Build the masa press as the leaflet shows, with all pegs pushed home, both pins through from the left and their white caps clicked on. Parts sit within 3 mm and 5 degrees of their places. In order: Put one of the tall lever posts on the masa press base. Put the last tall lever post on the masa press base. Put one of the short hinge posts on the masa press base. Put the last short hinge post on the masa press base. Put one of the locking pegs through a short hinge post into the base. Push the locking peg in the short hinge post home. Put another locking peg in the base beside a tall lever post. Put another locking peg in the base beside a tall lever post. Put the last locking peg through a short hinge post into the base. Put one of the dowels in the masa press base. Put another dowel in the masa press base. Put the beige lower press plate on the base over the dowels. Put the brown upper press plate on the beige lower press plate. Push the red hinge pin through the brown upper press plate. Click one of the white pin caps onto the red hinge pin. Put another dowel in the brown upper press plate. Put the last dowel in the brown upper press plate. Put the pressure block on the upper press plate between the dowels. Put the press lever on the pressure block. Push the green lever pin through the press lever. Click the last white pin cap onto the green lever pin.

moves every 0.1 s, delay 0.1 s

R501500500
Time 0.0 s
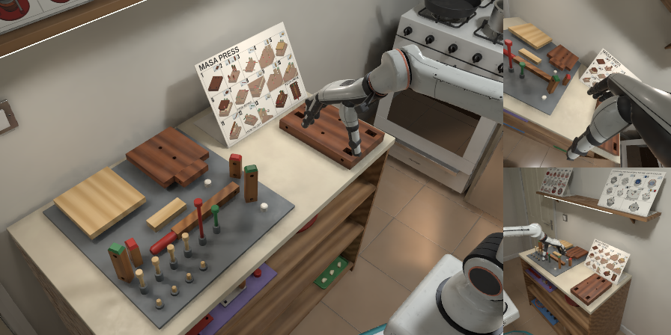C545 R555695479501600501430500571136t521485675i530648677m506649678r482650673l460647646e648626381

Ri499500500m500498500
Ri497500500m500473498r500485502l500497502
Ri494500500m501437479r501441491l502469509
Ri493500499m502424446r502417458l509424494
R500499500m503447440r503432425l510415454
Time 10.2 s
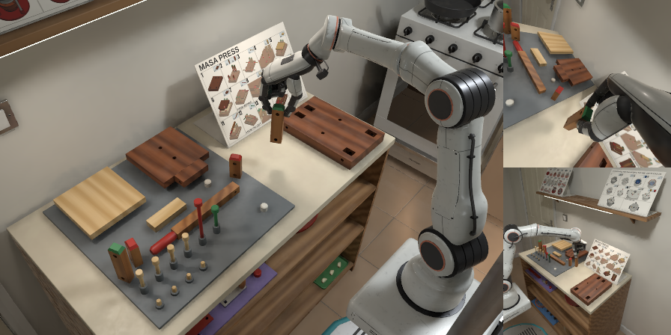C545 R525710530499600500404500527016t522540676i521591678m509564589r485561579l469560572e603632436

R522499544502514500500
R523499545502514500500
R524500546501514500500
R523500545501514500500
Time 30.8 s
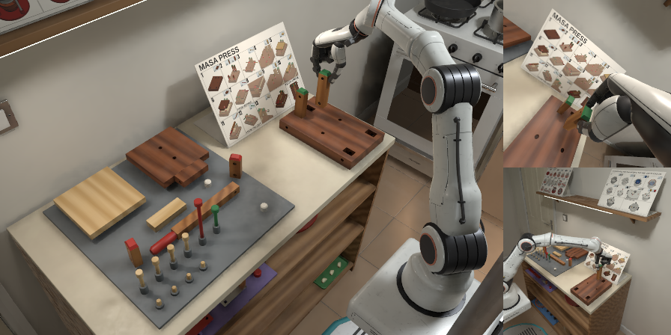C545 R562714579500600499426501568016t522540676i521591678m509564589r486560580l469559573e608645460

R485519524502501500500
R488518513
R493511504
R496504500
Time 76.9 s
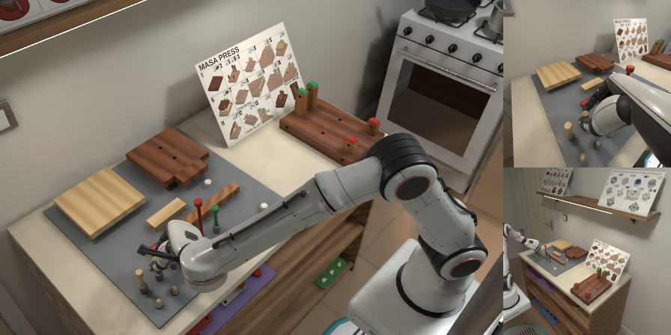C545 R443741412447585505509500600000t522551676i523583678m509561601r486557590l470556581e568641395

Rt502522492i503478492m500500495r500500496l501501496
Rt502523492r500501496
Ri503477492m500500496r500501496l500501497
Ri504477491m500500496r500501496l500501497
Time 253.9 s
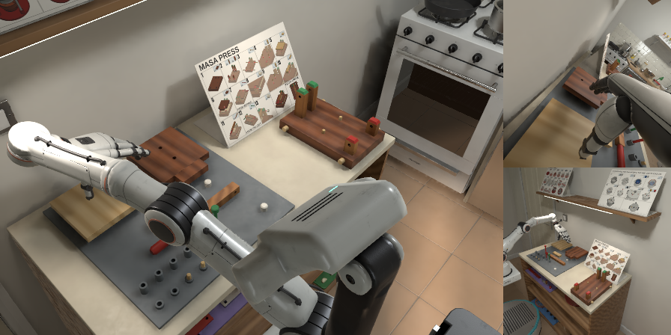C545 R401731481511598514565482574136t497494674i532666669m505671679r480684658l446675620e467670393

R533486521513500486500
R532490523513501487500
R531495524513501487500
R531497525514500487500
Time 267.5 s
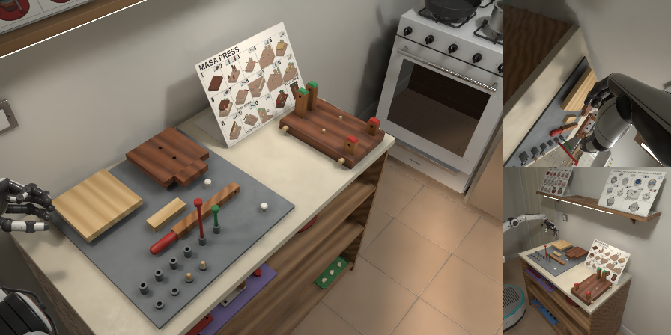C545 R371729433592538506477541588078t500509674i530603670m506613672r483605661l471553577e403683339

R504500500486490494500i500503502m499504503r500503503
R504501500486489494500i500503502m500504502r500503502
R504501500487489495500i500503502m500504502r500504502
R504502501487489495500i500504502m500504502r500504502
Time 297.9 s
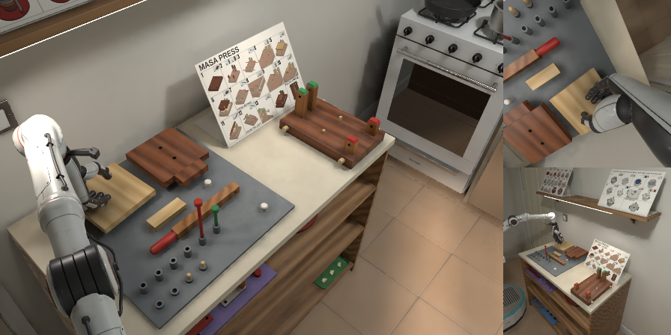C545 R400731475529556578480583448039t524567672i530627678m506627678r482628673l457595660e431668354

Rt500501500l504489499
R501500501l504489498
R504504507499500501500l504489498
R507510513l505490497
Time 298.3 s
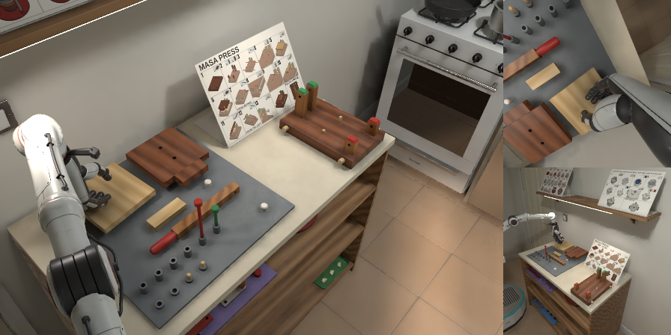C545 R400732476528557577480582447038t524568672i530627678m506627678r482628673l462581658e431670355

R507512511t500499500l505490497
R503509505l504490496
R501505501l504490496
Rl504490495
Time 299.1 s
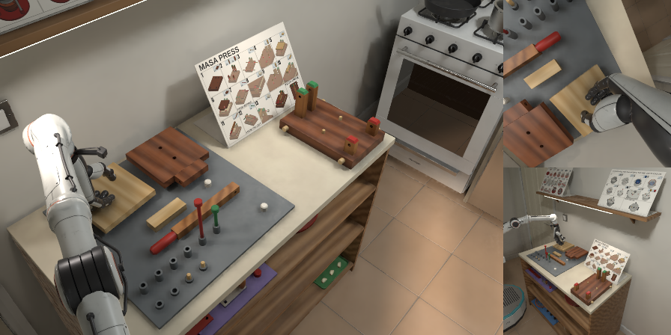C545 R401735479528558577479582446035t524567672i530627678m506621678r482628673l473555646e432674357

R492503491l502494495
R492502491t500500501l502496496
R493502492l501497497
R494502493l501498497
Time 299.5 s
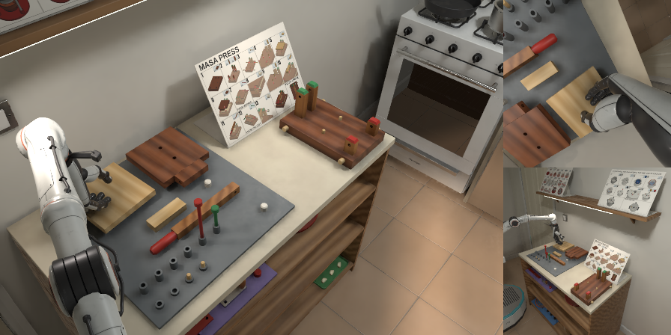C545 R398735476528557577479582447035t524567673i530626678m506620678r482628673l476548640e431671355

R497502495l501498497
R499501496l501498497
R499496497l501498497
R499492497l500498497
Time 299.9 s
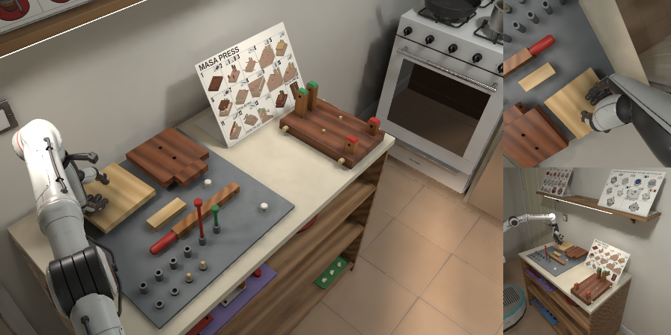C545 R397735475528557577479582447037t524567673i530627678m506623678r482628673l477545636e430670354

R499493497l500499497
Rl500499497
R501498499l501499497
Rl501498496
Rl501498496
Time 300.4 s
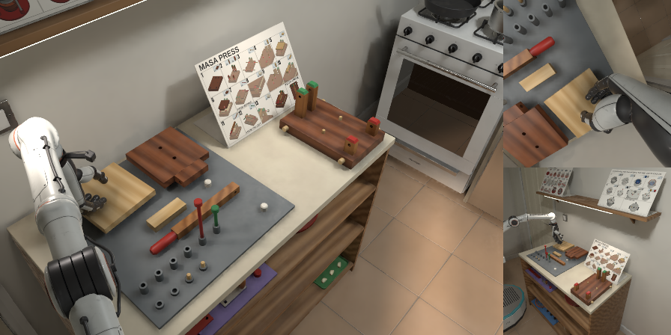C545 R397733474528557577479582447039t524567673i530627678m506627678r482628673l477543631e430670354

Rl500498497
R499497497l500499497
R496495494500501500500l500499497
R493494489500503500500l501499497
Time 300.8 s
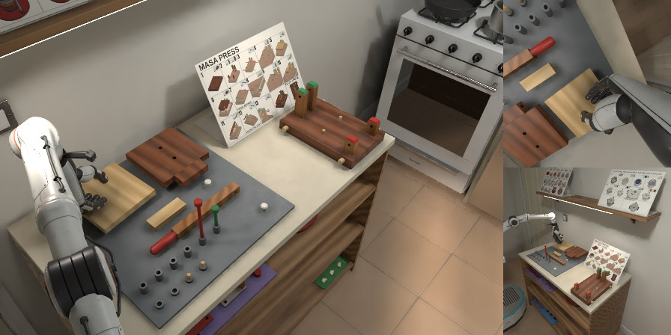C545 R397733474528557577479582447039t524567673i530627678m506627678r482628673l477541627e430669354

R490495484499505500500l501499497
R487496480499508500500l500499497
R486497477499511500500l500500497
R486500476499512501500l500500497
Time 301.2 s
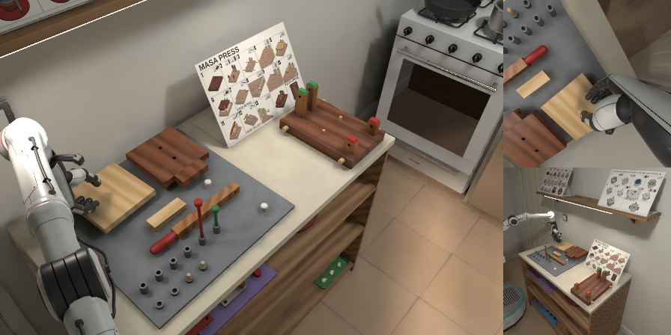C545 R392731467535558574474582448039t524567673i530627678m506627678r482628673l478539622e427669351

R488502477499512501500l500500497
R491508482500511500500l500499496
R495517490500508500500l500499496
R499524496499506500500l500499496
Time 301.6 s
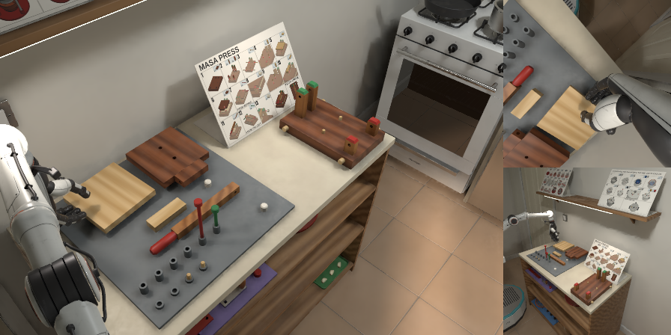C545 R388734458547558566466581453039t524567673i530627678m506627678r482628673l478539618e423670350

R501524499500504500500l500500497
R502520501500502500500l500500497
R503513501l500500497
R503508502500500501500l500500497
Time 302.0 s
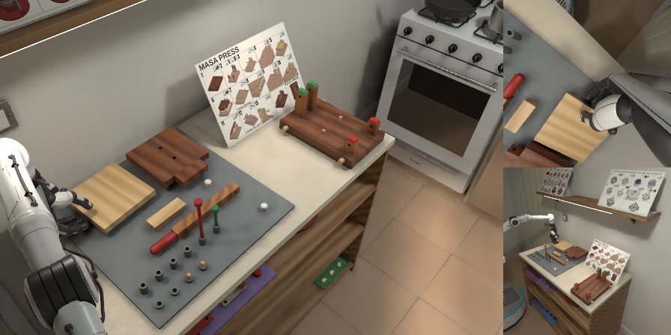C545 R388744458551559563463581454039t524567673i530627678m506627678r482628673l478538613e422673352

Rl500500497
Rl500500497
Rl500500497
Rl500500497
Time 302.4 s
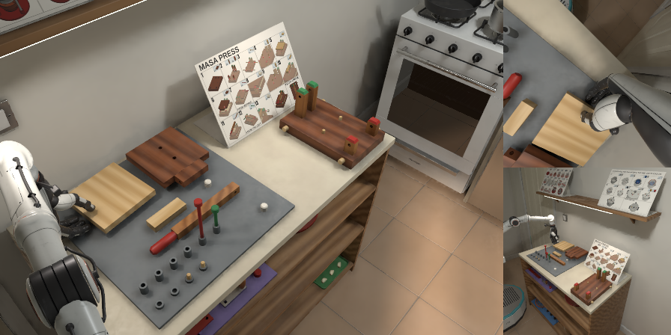C545 R389745458550559563463581454039t524567673i530627678m506627678r482628673l478538608e423673352

R502500500l500500497
R504501502500499500500l500500497
R505502505l500501497
R506501506l500501497
R506500506l500501497
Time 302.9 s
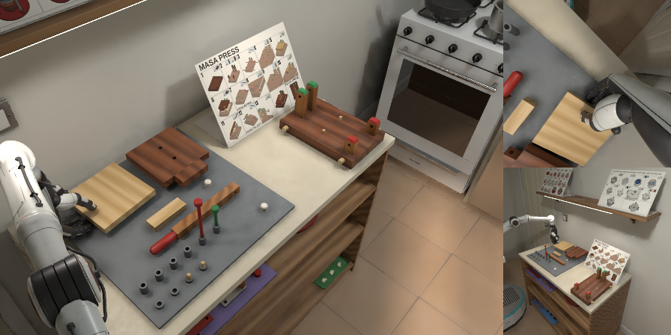C545 R390746460550559564463581454039t524567673i530627678m506626678r482628673l478539604e423675353

R506500506l500501497
R505499504501500499500l499501497
R504498503502500499500l499501497
R503498502502500499500l499501497
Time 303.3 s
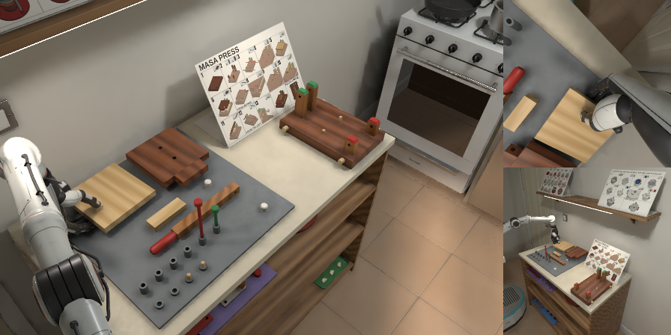C545 R392746462550559564463581454039t524567673i530627678m506626678r482628673l477540600e424676354

Rl500501496
Rl500501496
Rl500501497
Rl499501497
Rt503513493i500487500m500489500l499501497
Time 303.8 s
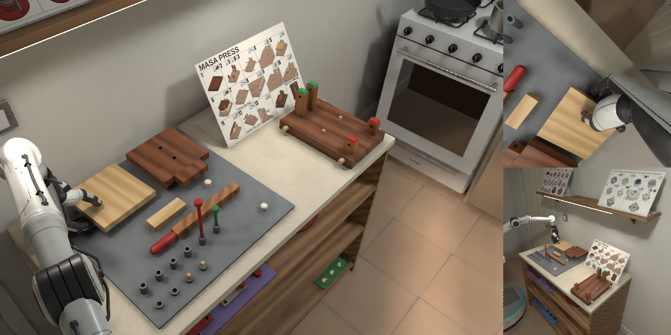C545 R392745463550557565464582455039t524567673i530627678m506627678r482628673l476542594e424675354

Rl499501497
Ri500488500m500490500l499501497
Rt501507496i500490500m500491500l500501497
Rt501510495i501490500m500491500l500502497
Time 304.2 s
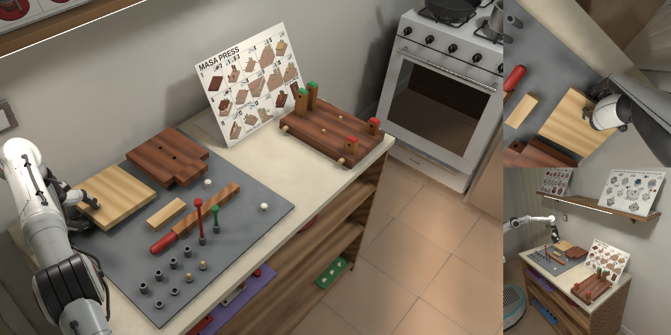C545 R392745463550557565464582455019t526576668i530616678m506616678r482628673l475543590e424675354

Rt502514493m499490500
Rt502519490m499489499l499502498
Rt502522488m500488498l499502498
Rt502523487m500487497l499501497
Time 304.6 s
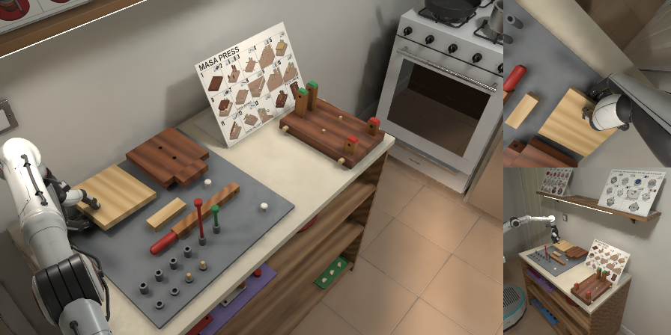C545 R392745463550557565464582455016t526576668i530615678m505613679r482628673l474546587e424675354

hold
hold
R499500498
R498500496
R496499494
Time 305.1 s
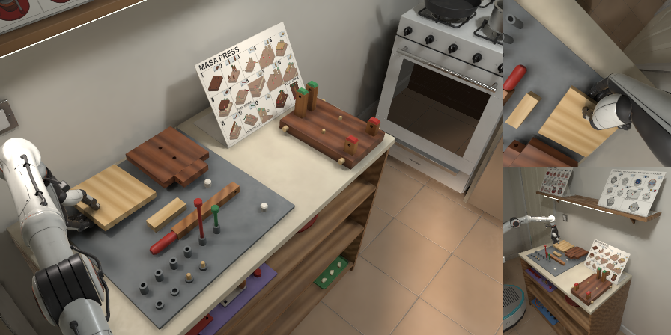C545 R392745463551557565465582456016t526577668i530615678m505613679r482628673l474546584e424675353

R494499492
R493499490
R493499490
R493499490
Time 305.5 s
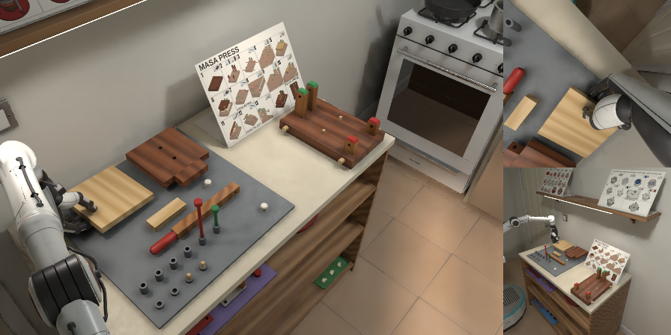C545 R390745460551556565465583456016t526577668i531616678m505613679r482628673l474546584e423673352

R493499491
R495499493
R497499495t501505497m501493498l499502498
Rt501507495m502492498
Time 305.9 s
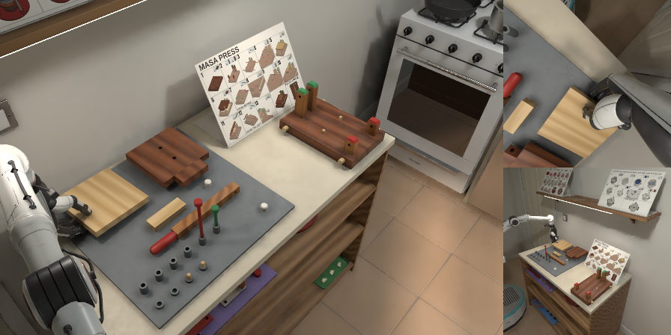C545 R387745457551556565465583456016t526577668i531616678m505614679r482628673l474546584e422672350

Rt502509492m502490497l499502498
R500499499t502513490m502488497l499502498
Rt502518489m501487497l499502498
Rt501515492i500495500m500490498
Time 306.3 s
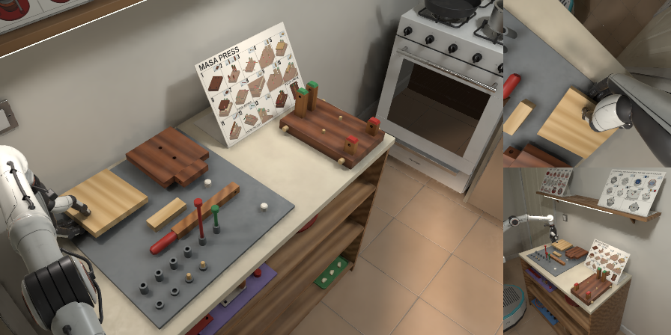C545 R387745457551557565465582456016t527575667i531614678m507612678r482628673l472549581e422672350

Rt500505498i500498500m500497499l500499501
Rt500499501i500501500m500501500
Rt500498501i500501500m500501500r500502500l500499502
Rt500497500i500501500m500502500r500503500
R499499497t500497500i500501500m500502500r500504500l499501502
R497498494t498482504i499505500m500505499r500506500l500501526
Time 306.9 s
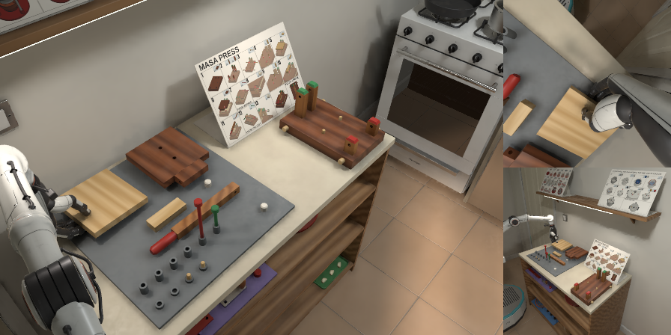C545 R387745457550557565464582456022t527573668i531617678m507615679r482630673l472549582e422672350

R495498492t496464508i499511500m499509499r500510500l497519556
R494497491t496453507i498517499m499513499r500514500l492546564
R493497490t497458505i499520499m499518500r500516499l492556545
R494495490t499469502i499511500m499521499r500515497l493552517
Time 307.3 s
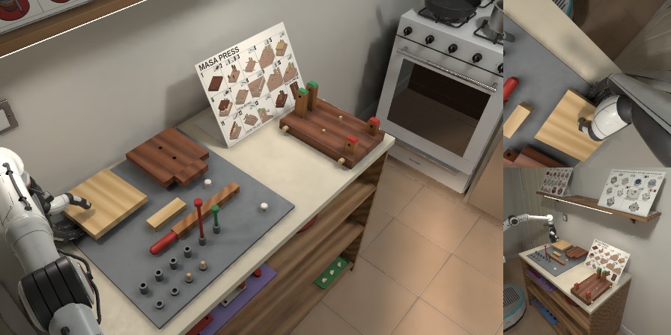C545 R384744454550557565464582456078t522531676i530632678m506629678r482640673l466581649e421670348

R496492492t499482500i500505500m500512499r500515496l498531502
R497488494m500500499r500515495l498520496
R499484497i500499500m500493500r500515494l499511497
R501484499t500498500i500497500m500493501r500503498
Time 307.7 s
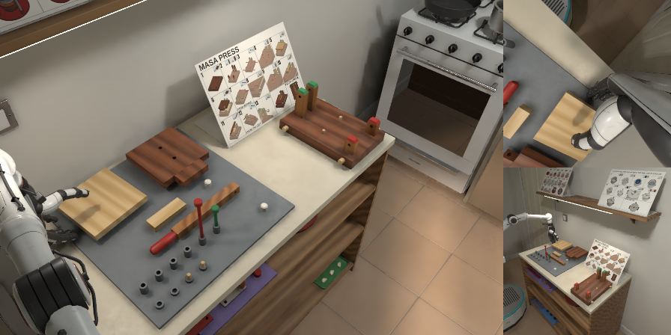C545 R382740451550557565464582455112t521507676i529641678m506641677r482658669l462623656e421668347

R502490500i500496500m500494501r500495502l499506498
Ri500496500m500495500r500491504
Ri500496500m500495500r500492504
R501499499i500496500m500496500r500494503
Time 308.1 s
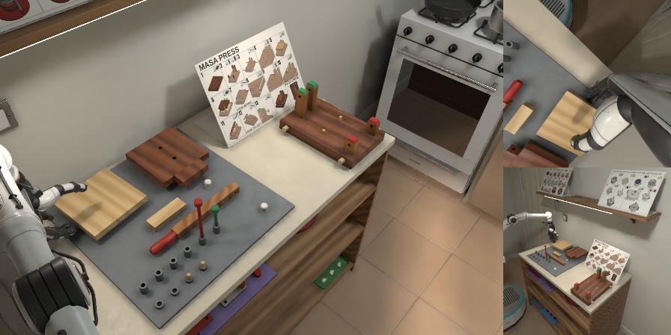C545 R382737451550557565464582455107t521506676i529636678m506633678r483655670l461628655e421668347

Ri501496500m500496500r500495502
R501498499t500494500i501503500m500503500r500503498l499508497
R503495498t500488500i500510500m500510500r500510494l500510496
R504492496t501487500i500514499m500515500r500513492l499513494
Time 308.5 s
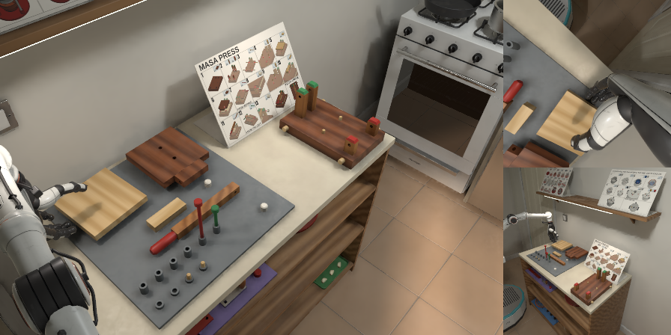C545 R383737451550557565464582455110t521502677i530635678m506632678r483652671l461632653e421667346

R506491495t500484498i500515496m500516499r500514490l500512494
R506494495t500483495i500516493m500517496r500515488l500514492
R506496496t500486493i500513492m500515493r500516486l499518489
R506498495t500484491i500515490m500515490r500517484l499519486
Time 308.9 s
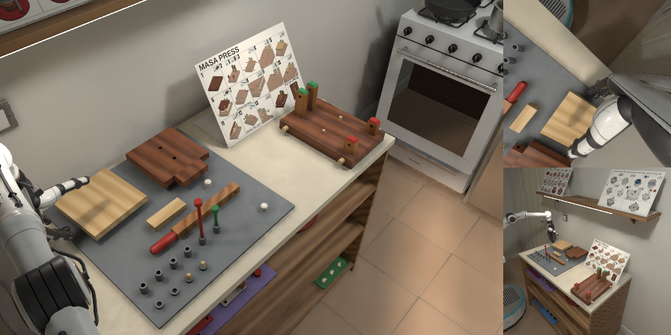C545 R385734450550557565464582455136t521481673i530655673m505654675r482671657l461648645e423663344

R505499495t502481489i500513489m500516487l498519484
R504498496t499481488i500521483m500517486r500507493l497518483
R503499498t499483486i499513487m500517484r500502498l496517482
R503500498t499488489i500513488m500510490l496512486
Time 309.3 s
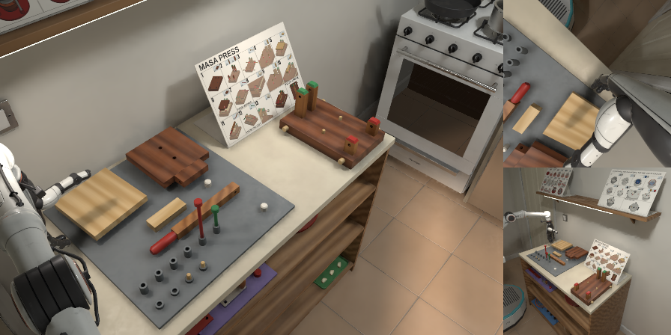C545 R386734448550557565464582455136t522457659i530676656m505674659r482686643l459670627e424661343

Rm500508492
Rt500496496l499503496
hold
hold
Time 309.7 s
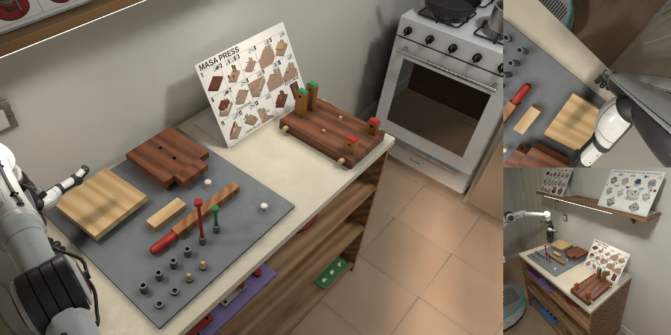C545 R387734448550557565464582455136t521448650i530685648m505685649r482686643l456679617e424661343

Rt490506507i504496505m500497505r496497505l494493508
Rt491518515i503496505r497497505l495492510
Rt492526518i502496505m500497506r497493506l498497505
Rt490516510i500496505m500497506r500491506l501497504
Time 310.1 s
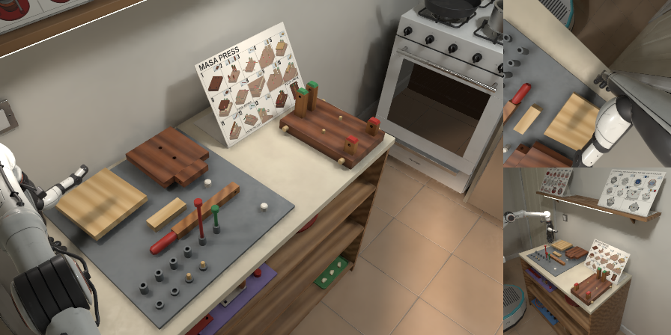C545 R387734448550557565464582455136t512459661i533681652m505682653r479683648l451673624e424661343

Rt492526510i500496504m500496505r500491506
Rt493534509i500496504m500494505r501492506l501494506
Rt495534508i500495504m500492505r501492505l502494506
Rt500534506i500495504m500492505r501492505
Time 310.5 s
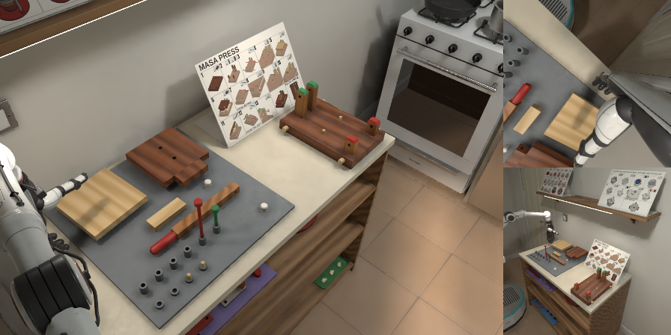C545 R387734448550557565464582455136t502496675i533677657m505677660r480672655l453668629e424661343

Rt505533504i499494505m500492505r500492505l501497503
Rt508532502i499493505m500492505r500492505l501497503
Rt504520500i499492504m500492504r500491504l501497503
Rt501509500i499491505m500491504r501491504l501496504
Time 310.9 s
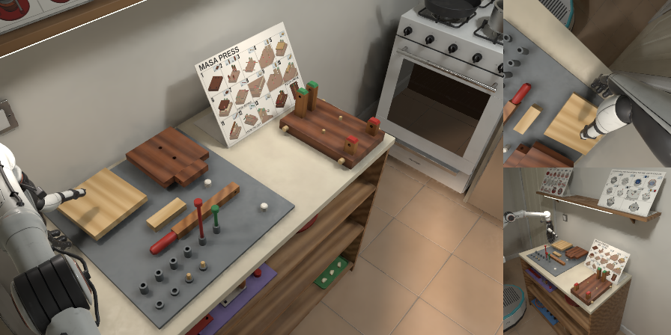C545 R387734448550557565464582455109t507537680i532668663m505666667r480661662l454664634e424661343

Rt499500500i500492504m500491504r501491504l502494505
Rt499500500i500492504m500491504r501492504l502494504
R501501500t501504499i500491504m500491503r501491503l502495504
R502503500t502507499i499492504m500491503r501491503l501496503
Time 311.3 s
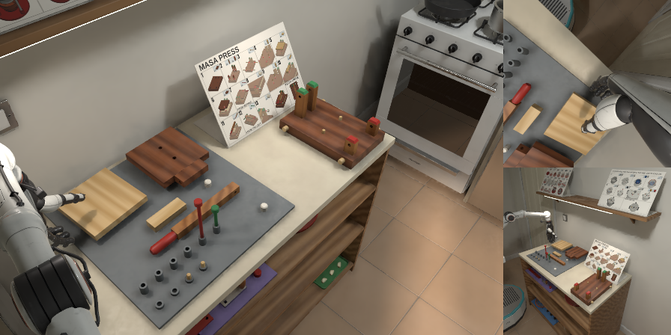C545 R387734448550557565464582455093t506541680i532657669m506654672r481650667l457656640e424661343

R502504500t502508499i499492504m500491503r500491503l501496503
R501504500499499500500t502510498i499491503m500491503r500492503l501494504
R501504500t502508498i500489503m500490502r500491503l502493504
R501504500499500501500i500489503m500490502r501491502l502494504
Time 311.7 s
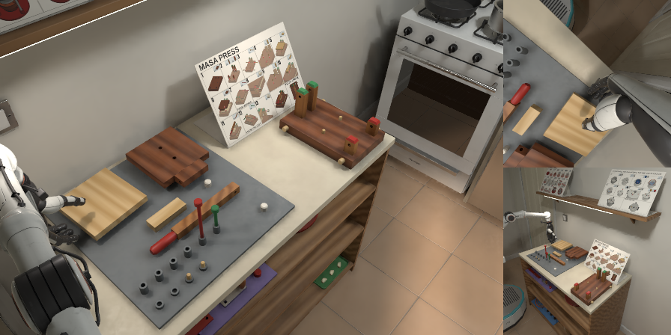C545 R387736448550558565464582454070t509552678i531646674m506642675r482638671l458650644e424661344

R501504500t501504499i500491503m500490502l501496503
R502503500t501505498i499491502m500491501l501496502
R502502499i499490502m500494501l501495503
Rt501504498
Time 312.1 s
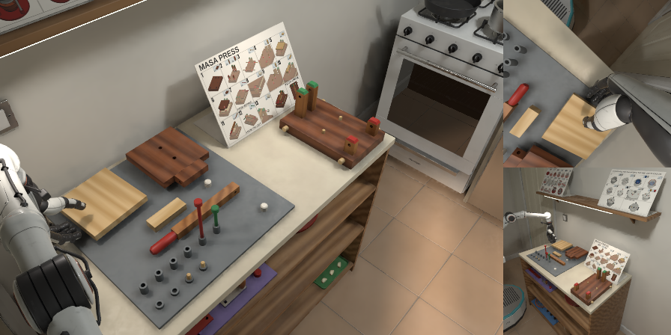C545 R387738448550559564464581454051t511559676i530633677m506630677r482631672l460641649e425662344

Rt501504498
Rt502505498m500499500
Rt502505498
Rt502505498
R501503500
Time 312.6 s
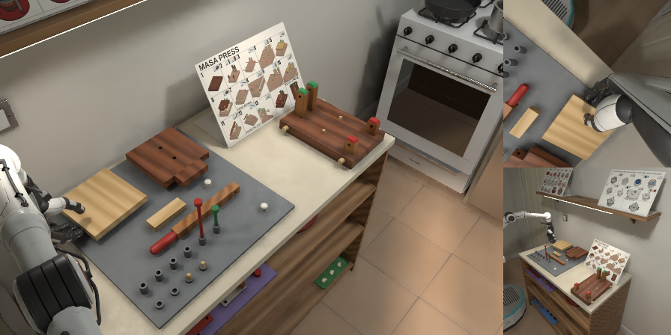C545 R387738448550559564464581454039t514567672i530627678m506628678r482631672l460641649e425662344

R501507500500501500500
R501512501t500502499
R502513501
R503511502
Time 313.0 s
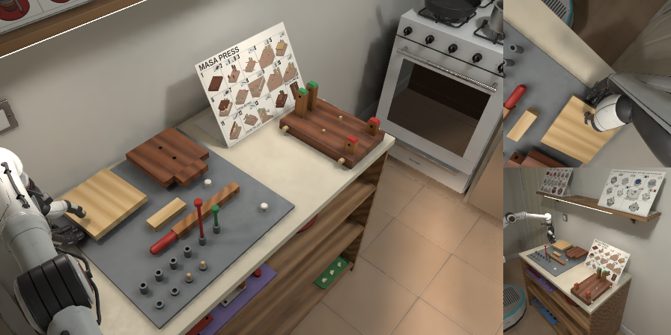C545 R388743449550559563463581454037t514569671i530627678m506628678r482631672l460641649e424663345

R503508502
R504505504
R506503506
R507500507
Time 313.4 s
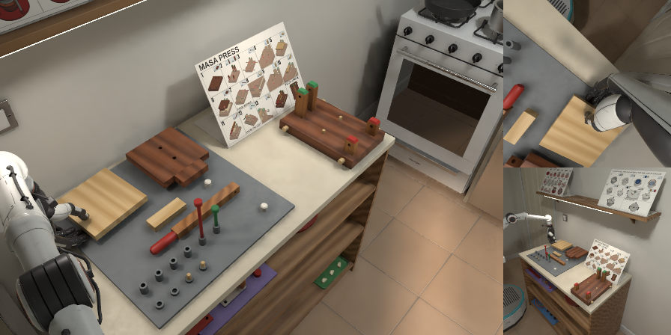C545 R389746451550559564463581454036t514570671i530627678m506627678r482631672l460641649e424664346

R507499506501500500500m500501500
R504498503504500498500
R501497499507500495500m500501501
R499496497509500492500
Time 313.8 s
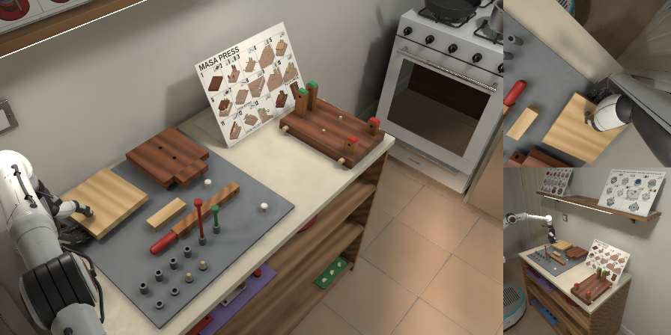C545 R391745452552554566466584458037t514570671i530628678m506628678r482631672l460641649e424664346

R499496497510500492500i501499500m500501501
R499497498510500492500i501498500m500501500
R501497500509500492500i500497500m500501499
R503497503507500494500m500501498
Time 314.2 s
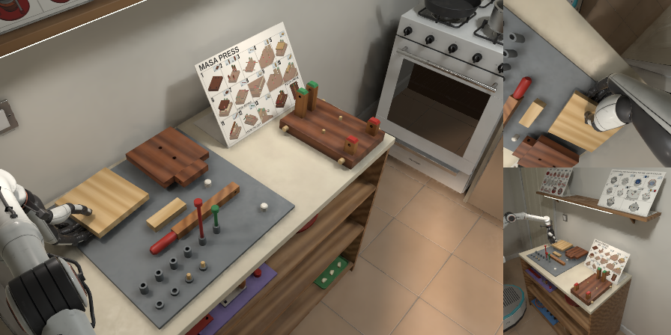C545 R390743452557538572476592471036t514570671i531627678m506627678r482631672l460641649e421663342

R505497505505500496500i499497500
R506498506504500497500i499498500m499501499
R506499505504499497500i498499500m499500500
R506499505503500497500i499500500m500500501
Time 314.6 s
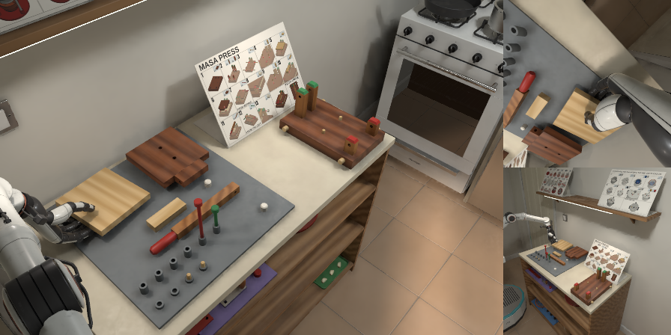C545 R393742455559530575481595477036t514570671i529627678m505628677r482631672l460641649e421663342

R505498505503500497500i500501500m500500502
Ri501501501m501499503
R501499500i502501501
Ri502499501m501499500
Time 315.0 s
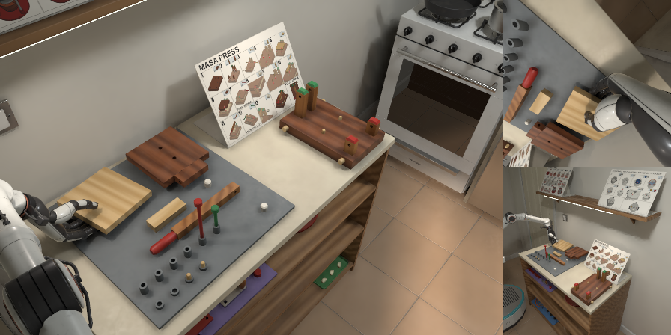C545 R394742456560527576483596479037t514570671i530629679m506628680r482631672l460641649e420664343

Ri502498500m500500498
Ri501503500m500505497r500496500
Ri500505500m500506497
Ri499505500m500504499
